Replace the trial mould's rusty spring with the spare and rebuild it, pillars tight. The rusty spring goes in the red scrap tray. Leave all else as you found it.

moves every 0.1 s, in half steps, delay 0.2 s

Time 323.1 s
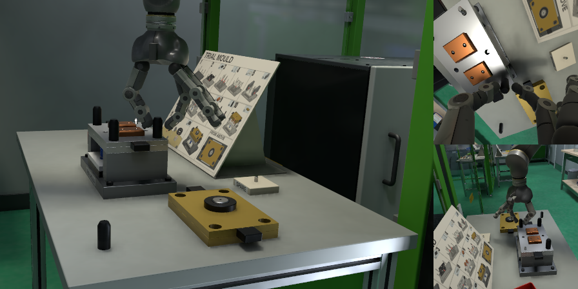C513 R472550512500600499598500520024t500476676i530622659m500522679r470622659e401414503

R499500498500390500500
R499500498501392502500i500501499
R500500500501390502500i500501499r500503497
R500500500500390500500r500503497
R500500500500390500500r500503497
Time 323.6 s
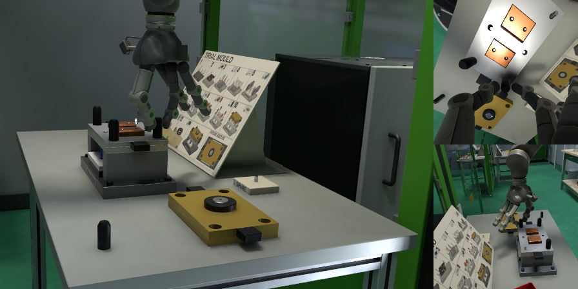C513 R472551512500600500530500596024t500475676i530624657m500522679r470619662e402414493

R500500500500390500500
R502500499500392500500r500506494
R500500500500394500500
R500500500500396500500
R500500500500396500500
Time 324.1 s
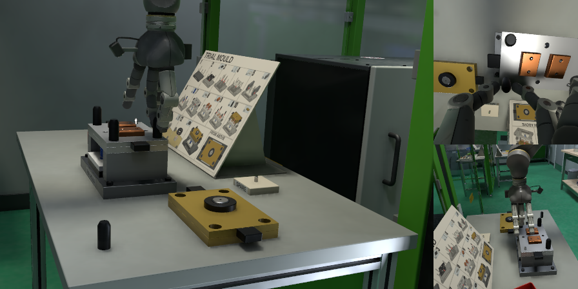C513 R472550512500600500439500579024t500475676i530624657m500522679r470618663e403417484

R500500500501396502500
R500500500501396502500e505516460
R500500500500428500500
R500500500500470500500
hold
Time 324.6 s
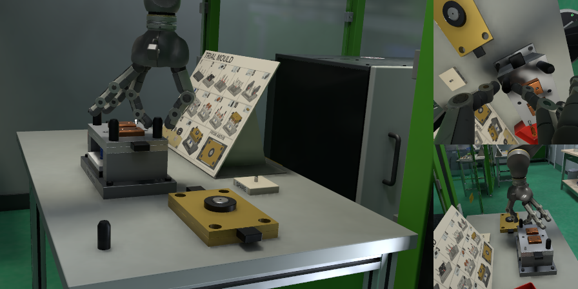C513 R472550512500600500400500494024t500475676i530624657m500522679r470619662e404420475

hold
Rt500502500m500497499
R500500500500502500500t500505500m500494499
hold
R500500500502504499500t500505500m500499500
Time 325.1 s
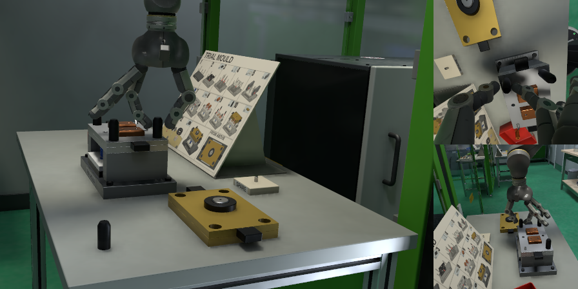C513 R472551512499600500401499487020t500477676i530624657m500521678r470619662e404420475

R500500500502518499500t500505500m500501500
R500500500500536500500t500503499i500499501m500493498r500505495
R500500500498566501500t500509496i500494505m500481493r500502498
R500500500500592500500t500516493i500493506m500471487r500498501
R500498500499602498500t500517492i500492506m500470486r500495504
